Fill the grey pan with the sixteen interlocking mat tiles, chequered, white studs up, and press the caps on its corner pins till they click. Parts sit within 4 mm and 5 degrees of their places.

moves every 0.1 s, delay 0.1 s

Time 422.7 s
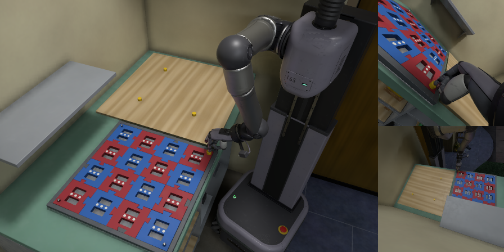C544 R519696424470595503412471538000t518537568i514540604m505537563r492533556e524594416

R497496501500500495500
R496494501499500491500i500499500
R495495501498500487500i500501500
R494497501498500483500
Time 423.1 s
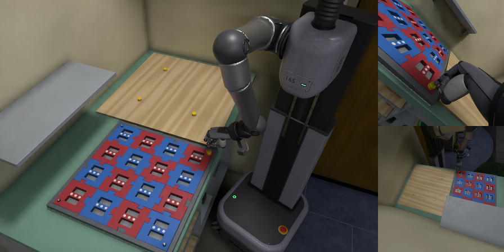C544 R518694425478598503410479538000t518537568i515539604m505537563r492533556e520590420

R493499501498500482500
R493501500498500484500i500501501
R495502499498500487500
R496502499
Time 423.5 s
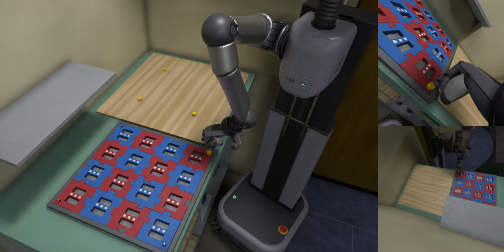C544 R517694425494600501408494538000t518537568i515539604m505537563r492533556e515585426

R498502499499500496500
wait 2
R498502500
hold
Rt500500502i499503501
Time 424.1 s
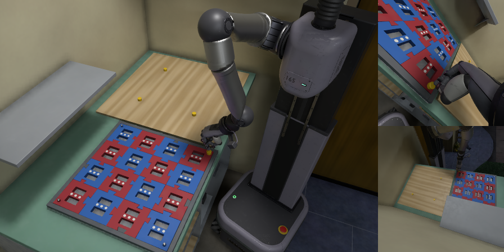C544 R517694425499600500408500538000t518537568i515540604m505537563r492533556e512583430

Rt499499515i499515504m500500510
Rt497484532i500531504m499512529
Rt496464533i504536501m499531539
Rt496456520i504529498m500548530
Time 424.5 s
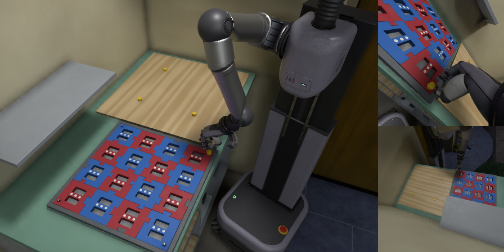C544 R517694425499600500408500538023t515523599i515568608m504548593r492533556e512583430

Rt498469505i505519496m501536512
Rt499484498i503512497m501523501
Rm501510499
Rt500497499
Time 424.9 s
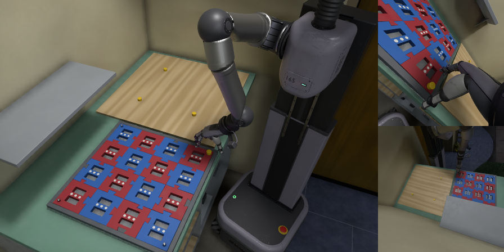C544 R517694425499600500408499538081t512491604i520587605m505587605r492533556e512583430

hold
Rt500509501i500495501m500495500
R499503500500500499500t500516501i500488501m500488500
R499505501t500515501i500488500m500488500
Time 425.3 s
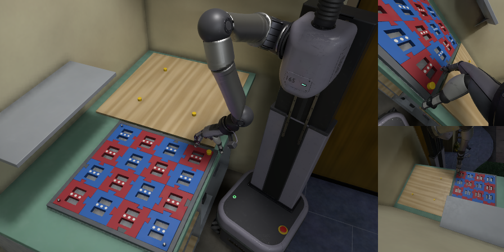C544 R517694425499600500408500538072t513498605i520582606m505583605r492533556e512583430

R499508500t500512500m500488500
R499510500t500513500i500492499m500488500
R499511499t500513500i500488500m500488500
R499510500t500505500i500487500m500488500
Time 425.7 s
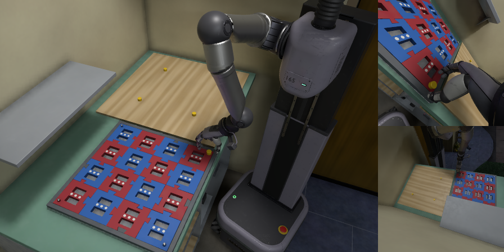C544 R518696425500600500408500538041t512515605i520569605m505567605r492533556e512585429

R498508500t500503500i500495500m500495500
R498506500t500502500i500495500m500496500
Rt500504499i500498500m500498499r500500499
Rt501513497i500493499m500493498r500500498
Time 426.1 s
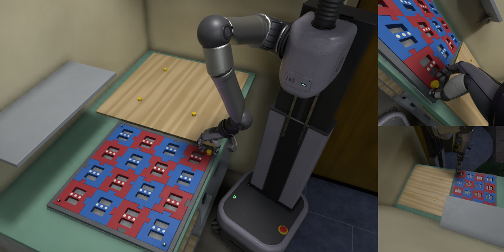C544 R518698425500600500408500538030t512518605i520561605m505560605r492534556e512587428

Rt500503500i500499500m500498500r500500499
Rt501508498i500496499m500496499r500501499
Rt500494501i500502500m500503501r500500501
Rt500496501i500501501m500501501
Ri500493501m500497501
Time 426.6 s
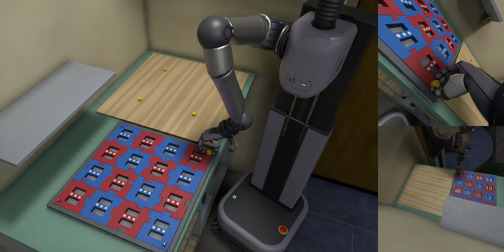C544 R518698425500600500408500538023t513522604i520558605m505558605r492534555e512587428

Ri500490500
Ri500494500m500495500
Ri500497500m500495500
Rt500502500m500499500
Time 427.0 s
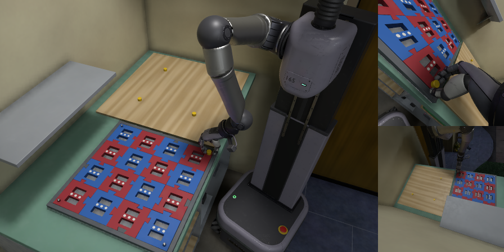C544 R518698425500600500408500538019t513520605i520551606m505553605r492534555e512587428

Rt500507499i500496499m500499499r500500499
Rt500507499m500499499r500500497
Rt500506499i499496499m500498499
Rt500504499r500500498
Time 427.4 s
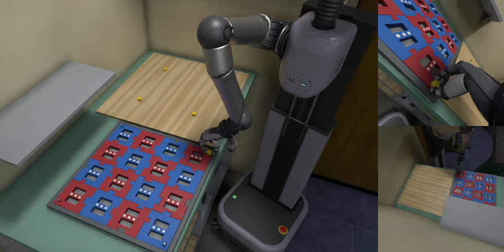C544 R518698425500600500408500538014t513524604i520550606m505551604r492534553e512587428

Rt500503499m500499500r500501498
Ri500496499
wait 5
R498501500
hold
R498500501
hold
hold
R498501500
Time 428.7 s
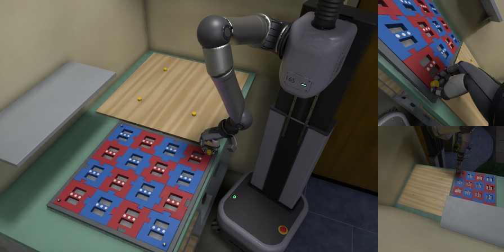C544 R517698425500600500408500538013t513524604i520549606m505550604r492535551e512587428

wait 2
R498500500t501502500i499498500
R499498500t500501500i500501500
R499494499t500499500i500502500m500502500
R500491499t500497500i500503500m500503500
R499488499t500496500i500504500m500505500
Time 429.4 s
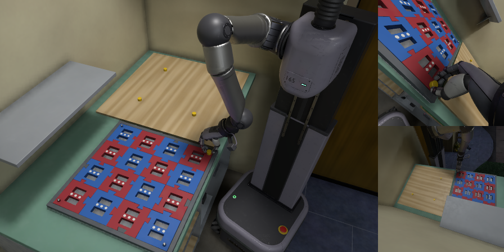C544 R518696425500600500408500538016t513522604i520551606m505552604r492535551e512585429

R497489499t500493500i500511499m500509500r500500502
R489492499t500496500r500499503
R479496500500499500500t500498500m500505501r500499503
R466499501500498500500i500502500m500502501r500500502
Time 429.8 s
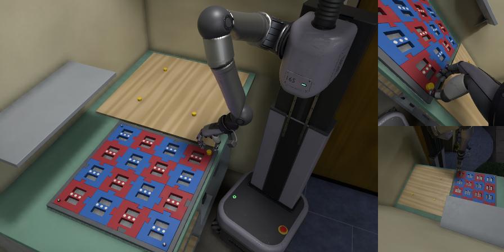C544 R515692425500600500408500538031t513517604i520561605m505560605r492534554e511581432

R456500502500497500500
R447500504500497500500r500500501
R441499508500496500500
R438500513500496500500
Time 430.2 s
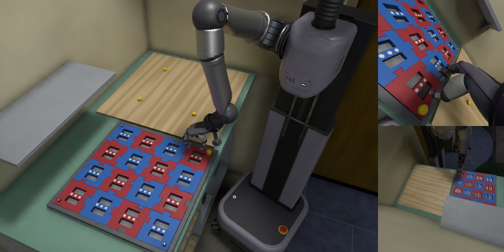C544 R500692426500600500406500535032t513517604i520562605m505561605r492534555e507579439

R438500519500496500500
R440501524500496500500
R443502529500496500500
R445502533500496500500
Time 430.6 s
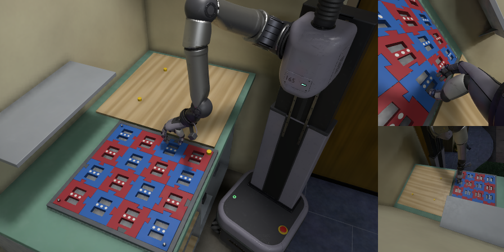C544 R483691431500600500405500531032t513517604i520562605m505561605r492534555e504578446

R446502536500496500500
R449500540500496500500
R453500543500496500500
R458502548500496500500
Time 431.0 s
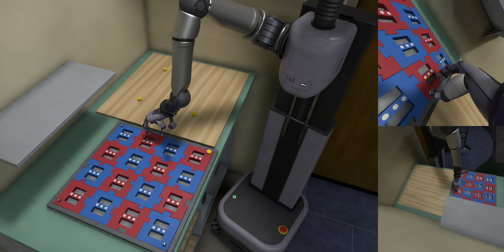C544 R465691445501600500403501526032t513517604i520562605m505561605r492534555e499578459

R461503550
R465504554500497501500
R469503556500497501500
R473503557500497500500
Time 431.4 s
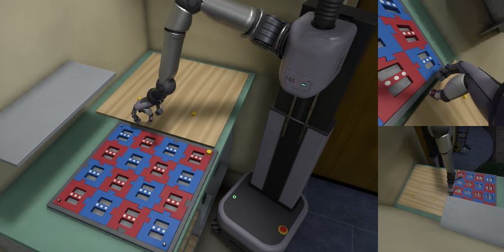C544 R454691460500600500403500523032t513517604i520562605m505561605r492534555e496579468

R476502558500497500500
R478502559500497500500
R481502561500497500500
R485503562500497500500
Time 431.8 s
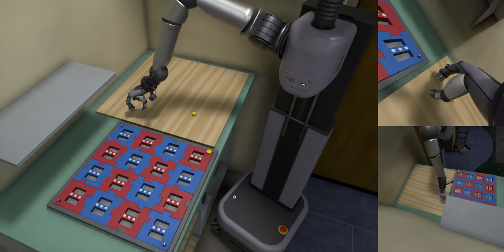C544 R446691482500600500402500519032t513517604i520562605m505561605r492534555e496582487

R489503562500497500500
R492503562500497500500
R494502561500497500500
R498502558500497500500
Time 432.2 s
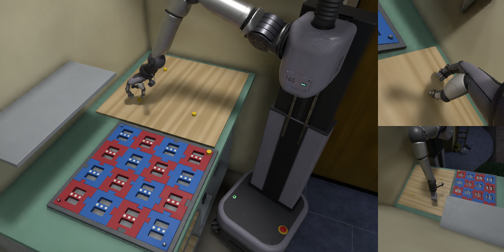C544 R444691502500600499401500516032t513517604i520562605m505561605r492534555e500584503

R502502555501497500500e520496532
R506503552501497500500e515493520
R508503549e510492510
R510504549500498500500e506492505
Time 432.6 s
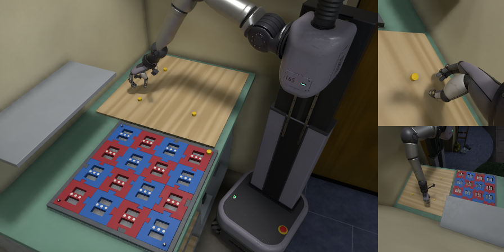C544 R445691520499600500401499513032t513517604i520562605m505561605r492534555e505587512

R512505552500498500500e504494503
R516505556500497499500e500496498
R521504556500496499500e495498492
R525502556e491501487
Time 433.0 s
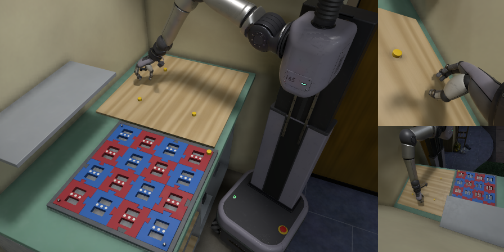C544 R451692537499600501401499510032t513517604i520562605m505561605r492534555e505589514

R528500555499497499500e489505486
R530499554499497499500e490511489
R530500551
R528502545500498499500
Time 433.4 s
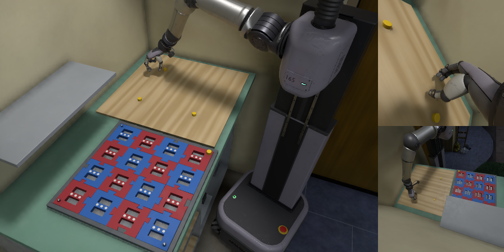C544 R461691554500600500400500507032t513517604i520562605m505561605r492534555e502594512

R524503537500498500500
R520504529
R512506518
R505507510
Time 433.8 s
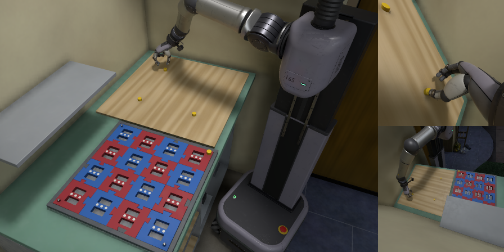C544 R469691565499600500400499505032t513517604i520562605m505561605r492534555e503599515

R500507504
R498506501
hold
hold
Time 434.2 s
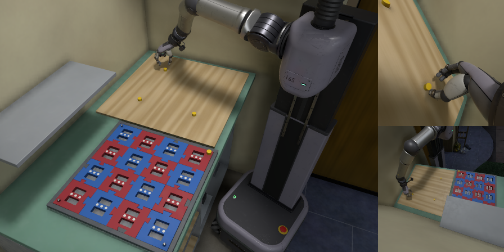C544 R469692565499600500400499505032t513517604i520562605m505561605r492534555e503601516

hold
hold
R498508501500500499500t500502500i499499500m500499500
R499513501t500506499i499497500m500497499r500500499
R499518501t500501500i500499500m500499500r500500501
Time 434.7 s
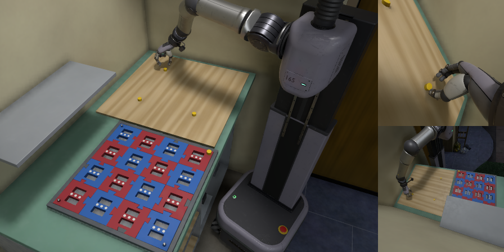C544 R470694565500600500400500505028t513519604i520560605m505560605r492534555e504601516

R499519502t500505499i500498499m500497499r500500499
R498517501t500500501i500499500m500499500r500500501
R498514501t500504500i500498500m500498500r500500499
Rt500498501i500500501m500501501r500500501
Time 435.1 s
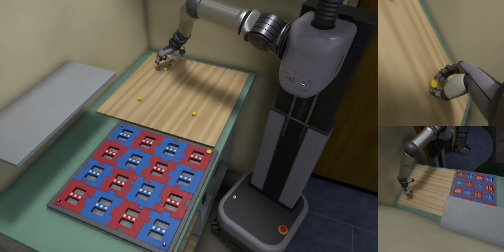C544 R470699566500600500400500505024t513522604i520559605m505558605r492534555e505605518

Rt500498500
Rm500501500
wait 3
R497504500t500505500i500494500m500495500
R497505500
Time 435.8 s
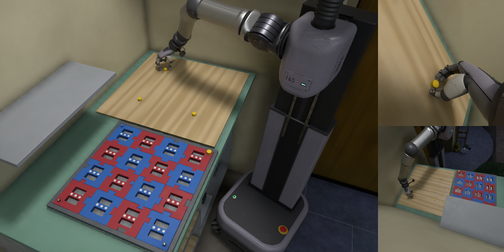C544 R470699566500600500400500505026t512520604i520559606m505559605r492534556e505605518

Rt500505500i500493500m500495500
Rt500504500i500494500m500495500
Rt500504500m500495500
Rt500501500i500497499m500499500
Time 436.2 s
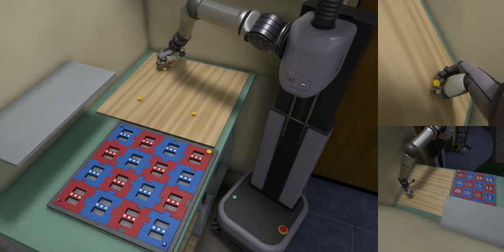C544 R470700565500600500400500505013t512525605i520551606m505551605r492534556e505606518

Rt501505498i499496498m500499499r500500498
Rt501507497i499496498
Rt501509498i499495499m500497499r500500497
Rt501507499i499494499
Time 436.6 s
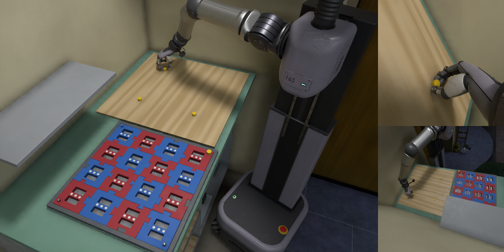C544 R470700565500600500400500505012t513527604i520551606m505551605r492534554e505606518

Rr500500498
Rr500500498
R498501501
R498498501r500500498
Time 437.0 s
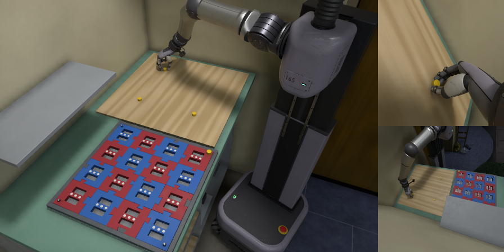C544 R470700565500600500400500505012t512526605i520550606m505550605r492534551e505605518

R498493501
R498489501
R497488497r500501499
R494489489
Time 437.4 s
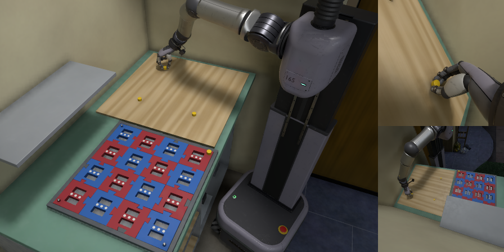C544 R470696565500600500400500505012t512526605i520550606m505550605r492534550e504603517

R491492478
R488493468r500501499
R484495459e494465479
R480496452e495464478
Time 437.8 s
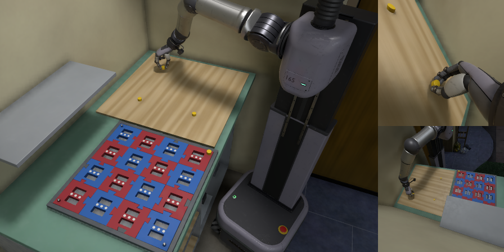C544 R467693557500600500400500505012t512526605i520550606m505550605r492535548e502596512

R478499447e497466478
R478501445
R478502444
R478501444
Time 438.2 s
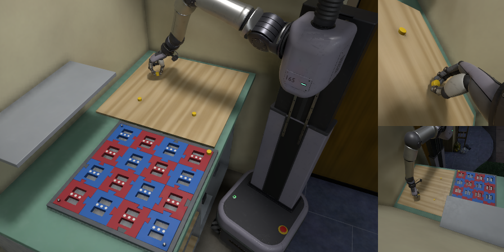C544 R461692539500600500400500505011t513526605i520550606m505550605r492536548e501588507

R477502444
R476503444
R476504444
R477503445
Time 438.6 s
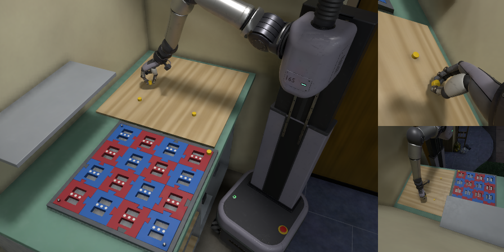C544 R455692523500600500400500505011t513526605i520550606m505550605r492536548e500585502

R477502446
R477501446
R477501445
R478502443
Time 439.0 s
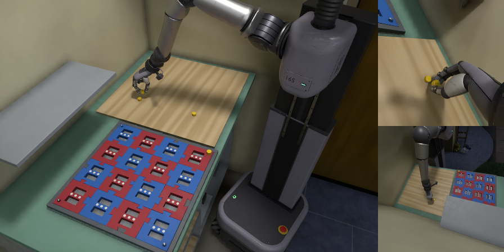C544 R447692503500600500400500505011t513526605i520550606m505550605r492536548e496584490

R478501442
R479501441
R479501441
R478502442
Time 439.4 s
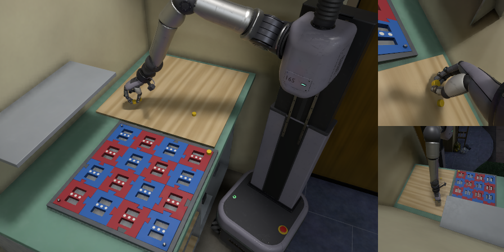C544 R440691485500600500400500505011t513526605i520550606m505550605r492536548e494584475

R478504445
R479506448
R482508455
R485509463
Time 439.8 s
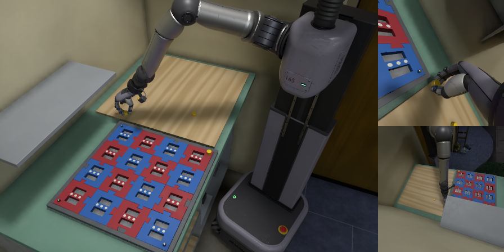C544 R434692468500600500400500505011t513526605i520550606m505550605r492536548e494588463

R489509474
R493509485
R496509494
R497508498
